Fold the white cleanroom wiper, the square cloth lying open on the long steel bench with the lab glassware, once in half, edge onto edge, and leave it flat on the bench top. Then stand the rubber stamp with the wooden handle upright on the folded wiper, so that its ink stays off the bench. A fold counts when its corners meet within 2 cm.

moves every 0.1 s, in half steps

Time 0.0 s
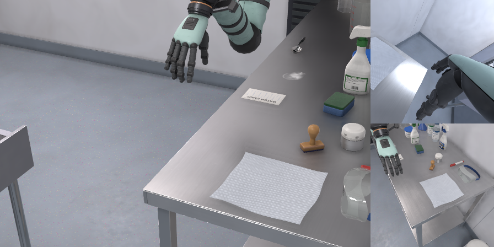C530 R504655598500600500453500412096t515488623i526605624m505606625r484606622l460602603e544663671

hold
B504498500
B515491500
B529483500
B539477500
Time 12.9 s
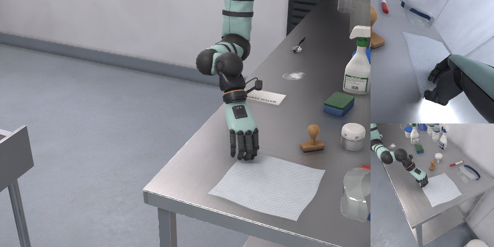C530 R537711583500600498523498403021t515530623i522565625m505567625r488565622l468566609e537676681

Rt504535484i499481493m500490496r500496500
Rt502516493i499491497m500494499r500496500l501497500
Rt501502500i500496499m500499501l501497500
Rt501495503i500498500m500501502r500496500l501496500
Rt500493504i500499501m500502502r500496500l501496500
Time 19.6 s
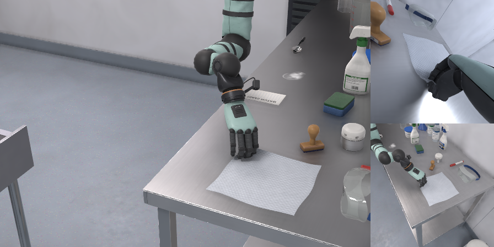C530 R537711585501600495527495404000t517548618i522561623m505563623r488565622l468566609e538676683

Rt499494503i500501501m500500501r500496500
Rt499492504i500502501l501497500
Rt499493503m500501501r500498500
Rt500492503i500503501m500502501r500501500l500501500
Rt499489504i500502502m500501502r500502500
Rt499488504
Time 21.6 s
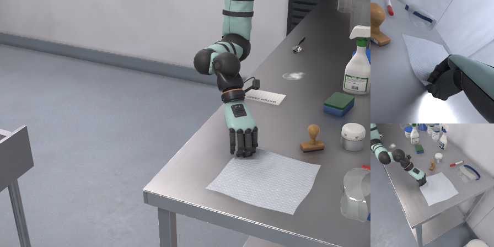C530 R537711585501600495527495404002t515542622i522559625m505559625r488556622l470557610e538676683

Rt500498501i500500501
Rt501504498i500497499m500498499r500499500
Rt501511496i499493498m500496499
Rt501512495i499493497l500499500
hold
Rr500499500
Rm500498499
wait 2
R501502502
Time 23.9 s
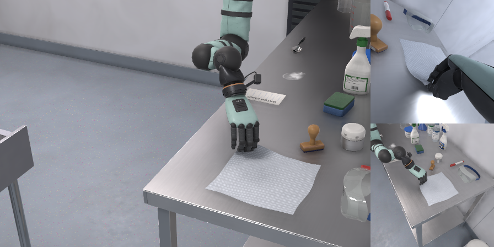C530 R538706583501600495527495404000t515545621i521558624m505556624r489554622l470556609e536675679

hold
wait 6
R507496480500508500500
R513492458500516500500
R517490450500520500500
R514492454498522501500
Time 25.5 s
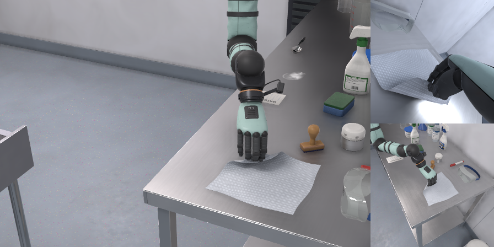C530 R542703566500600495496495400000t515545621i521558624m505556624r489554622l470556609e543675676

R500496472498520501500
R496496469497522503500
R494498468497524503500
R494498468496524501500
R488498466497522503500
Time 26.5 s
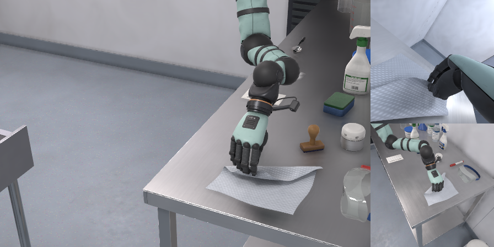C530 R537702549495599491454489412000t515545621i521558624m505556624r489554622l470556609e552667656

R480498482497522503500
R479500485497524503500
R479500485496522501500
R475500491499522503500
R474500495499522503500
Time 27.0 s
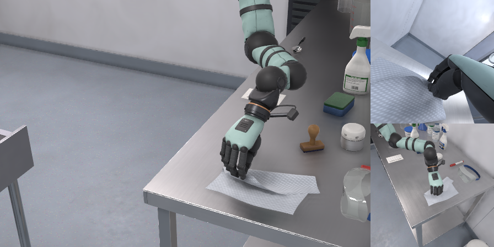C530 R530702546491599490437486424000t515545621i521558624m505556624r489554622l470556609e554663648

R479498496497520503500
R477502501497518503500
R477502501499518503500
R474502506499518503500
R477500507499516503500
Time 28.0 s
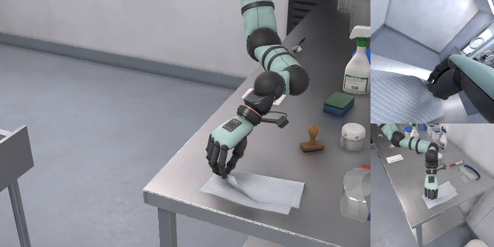C530 R520702547485598490420482442000t515545621i521558624m505556624r489554622l470556609e555658642

hold
hold
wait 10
R492500501500504500500
R484500504498508501500
R479500506498510501500
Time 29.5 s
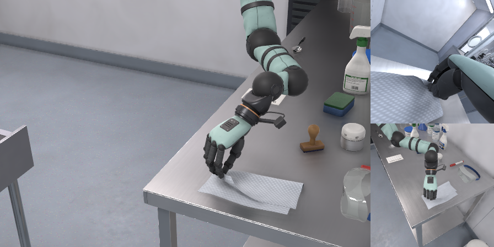C530 R518702548485598490418482446000t515546621i521558624m505557624r489554622l470556609e554658641

R479502506501510502500
R480502504501508502500
R484502504500508500500
R491502504
hold
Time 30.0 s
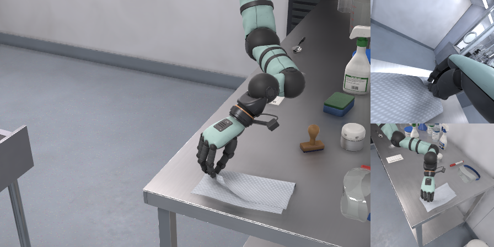C530 R514703549484598491415481451000t515546621i521558624m505557624r489554622l470556609e553657640

hold
hold
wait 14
R506498483500494500500
R510496466500488500500
R502496462500486500500
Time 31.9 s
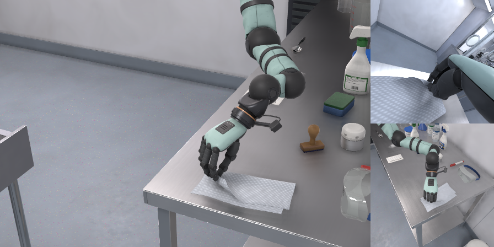C530 R515702544484598491418481446000t515546621i521558624m505557624r489554622l470556609e553656638

R489498472498490501500
R467500498498500501500
R455500522500508500500
R456504531500510500500
R467504526500508500500
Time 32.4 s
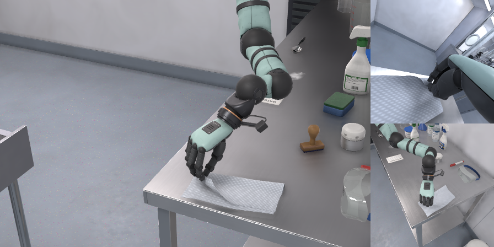C530 R506703547484598491417481448000t515546621i521558624m505557624r489554622l470556609e549657639

R482502514
R495500504500502500500
hold
hold
hold
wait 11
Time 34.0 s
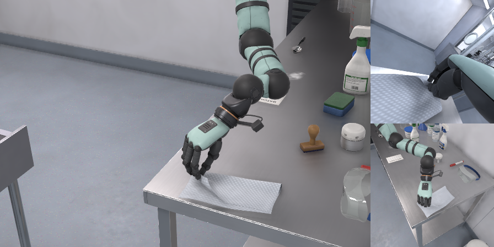C530 R504703548483598491416481449000t515546621i521558624m505557624r489554622l470556609e548657640

R497514497
R493524494501502497500
R493526494
R496522495t502509497
R499514498t502504499i500495499m500500499r500502500l500502500
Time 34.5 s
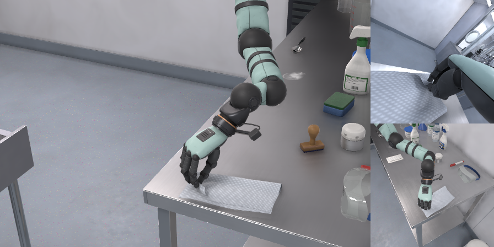C530 R503708547484598492415482450000t515546621i521558624m505557624r489554622l470556609e547657639

R500506500t501494502i500499500m500503501r500505500l499505500
Rt500487503i500503501m500504501r499507500l499506500
Rt500486503l499505500
hold
R500498500t500496500
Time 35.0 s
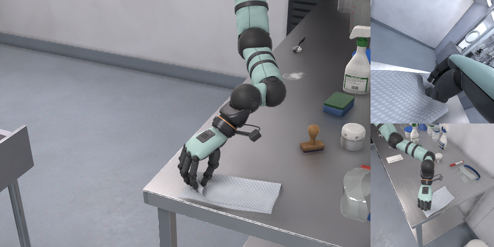C530 R503709546484598492415482450014t515532624i522561626m505561625r488561622l469562609e547657639

R500496500t500496500i500504500m500504500r500504500l499504500
R500492500t500499500i500501500m500502500r500501500l500501500
R499490498t500496500i500504500m500504500r500504500l499504500
R499492498t500499500i500501500m500501500r500501500l500501500
R500494500t500496500i500505500m500505500r500505500l499505500
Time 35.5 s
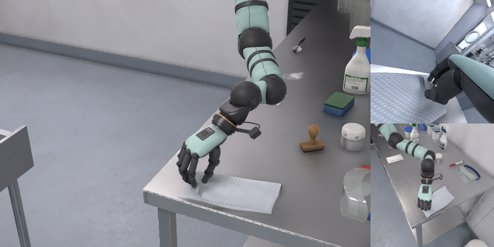C530 R503707546484598492415482450021t515529624i522564626m505564625r488565622l468566610e547657639

R500494500t500499500i500501500m500501500r500501500l500501500
R502492499t500496500i500504500m500504500r500504500l499504500
R502490499t500499500i500501500m500501500r500501500l500501500
R500488500t500495500i500505500m500504500r500504500l499504500
R500486500t500493500i501507500m500507500r499507500l499506500
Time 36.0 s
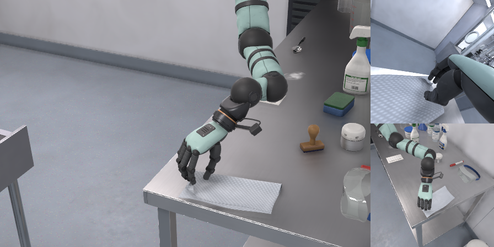C530 R503704546485598491415482450030t515525624i522569626m505569625r487569622l467570610e548656638

Rt500490500i501510500m500510500r499510500l498509500
R500498500t500489500i501511500m500511500r499511500l498510500
Rt500488500i501511500m500511500r499511500l498508500
Rt500488500i501511500m500511500r499511500l498508500
hold
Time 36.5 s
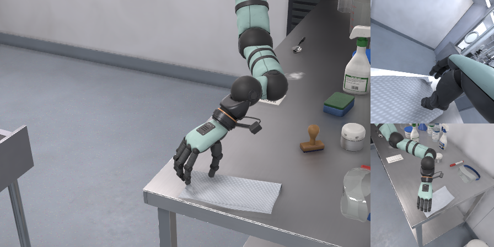C530 R503703546484598492415482450063t515508624i524586626m505586625r486586622l464585610e548656638

hold
hold
R486504493t500503500i500499500m500498500r500498500
R470510484499498503500t500505500i500496500m500495500r500495500l500498500
R461512479497496503500t500506500l501496500
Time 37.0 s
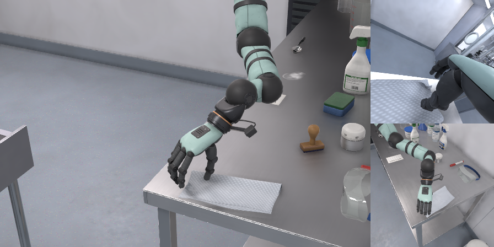C530 R499705544483598491416481449062t515508624i524586626m505585625r486585622l464585610e546655637

R462514481497496503500t500505500i500495500m500495500r500495500
R465512482498496505500t500505500i500496500m500495500r500495500l501497500
R469508482496498506500t500505500i499494500m500494500r501494500l501496500
R475508486496500506500t500508500i499492500m500495500l502493500
R481508490496500506500t500505500i499490500m500494500r501494500l502491500
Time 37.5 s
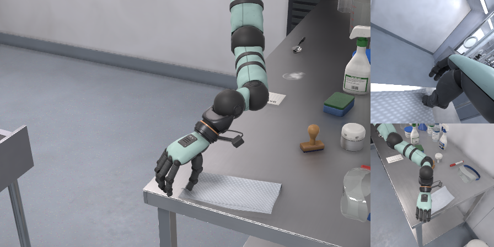C530 R490708539479597488418476448045t515517624i523577626m505577625r486578622l466577610e542653635

R486510493496500506500t500506500i500495500m500495500r500495500l502492500
R490512496i499494500m500495500r500495500l501497500
R494508496498500501500t500503500m500495500r500495500l500498500
R498506501498500501500t500503500m500496500
Rt500501500i500498499m500499500r500495500l501497500
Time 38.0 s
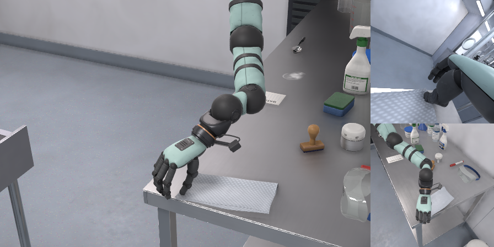C530 R488709538477596486419473449031t515524624i522570626m505570625r487571622l467571610e541653634

Rt501507499i500495499m500498500r501493500l501494500
Rt500500501i500500499m500499500r500499500l500500499
Rt500503500i500498500r500499500l500499500
Rt500496501i500503501r500504500l499503500
hold
Rt500495501
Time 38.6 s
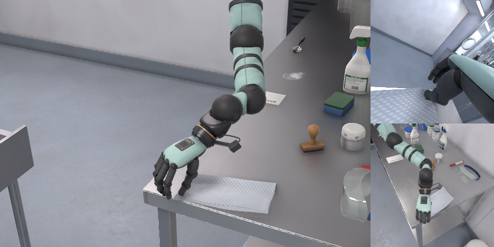C530 R488709538477596486419473449027t515527624i522569626m505569625r487569622l467569610e541653635

Rt500495501
R501504502t499495501
Rt499494501
hold
hold
Rt500494501
hold
Rt500493501
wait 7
R501502504t499493500
R502486506502500499500
R507470506505498496500
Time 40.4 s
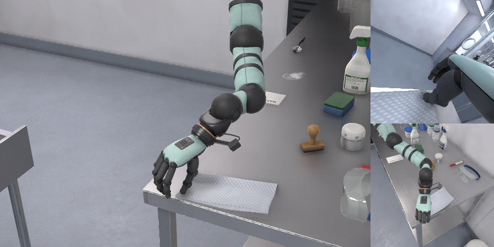C530 R488708538477596486418473449035t515520625i522569626m505569625r487570622l467570610e541653635

R526468511507496491500t500502500
R547478520509494485500t501505500
R565492528512492482500t501506500
R567502527512490482500
R551518520509492485500
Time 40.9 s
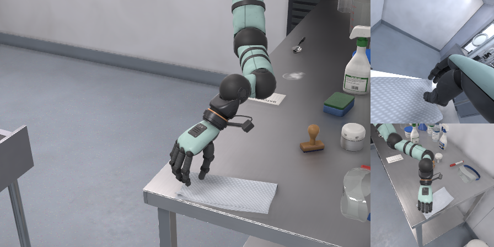C530 R502703544491599494420489442031t515524625i522570626m505569625r487570622l467570610e545656638

R529532514509496490500
R513534506506498493500
R506530504502500495500
R506522515501506497500
R514508524502508499500
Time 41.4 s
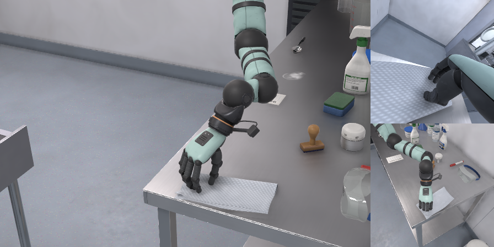C530 R507710547497600498419496441029t516526624i522570626m505569625r487570622l467570610e545657640

R518508534502510499500
R515504533500510500500
R511488522498504505500t499495501
R506468510497500508500
R501458504497498508500t499498500
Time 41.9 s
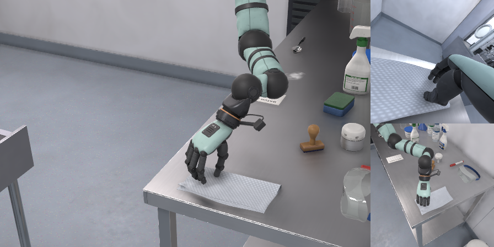C530 R510707553494600497416494446031t515524625i522570626m505569625r487570622l467570610e548660643

R500460500497496508500t500501500
R501478502
R500494500
hold
hold
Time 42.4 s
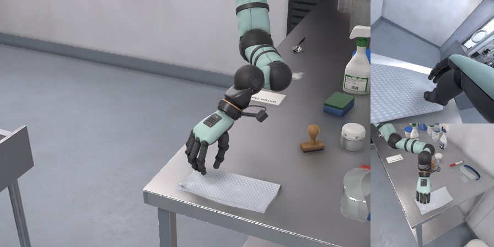C530 R510702553491599495418490444030t515525625i522570626m505569625r487570622l467570610e549659643

R501486504498500501500t500499500i500501500m500501500r500501500l500501500
R502470506
R502460506499500503500t500495500i500504500m500505500r500504500l499504500
R500464504499500503500t500492500i501507500m500508500r499507500l498507500
R501482504499500503500t500490500i501509500m500510500r499509500l498509500
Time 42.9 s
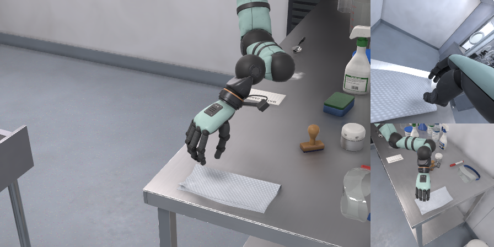C530 R510695554490599494418488444035t515522625i523572626m505572625r487572622l467572610e550659642

hold
hold
R499500498m500501500
R502500499500498500500
R515494505499492503500t500497500i500503500m500503500r500503500l499504500
